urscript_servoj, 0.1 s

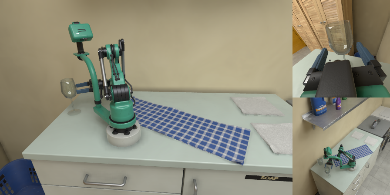R joints -66 50 166 88 96 -90, -49 332 132, -95 31 -3, 31 95 0, 76. Camera -315 -536 484, 57 69 -44, 77 -64 -2
servoj([-1.1578, 0.8775, 2.8974, 1.5410, 1.6728, -1.5749])
rq_move(0)

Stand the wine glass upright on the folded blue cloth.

servoj([-1.1912, 0.8756, 2.9047, 1.5414, 1.6393, -1.5737])
